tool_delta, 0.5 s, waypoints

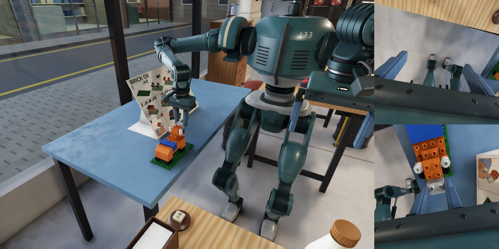R -23 450 795, 0 100 0, -86 0 52, 30. L 289 243 385, 0 100 0, -86 0 51, 110. Base. Camera 575, 0 50 86, 100 0 0

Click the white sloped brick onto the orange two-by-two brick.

R503501507500500500470 L500500500
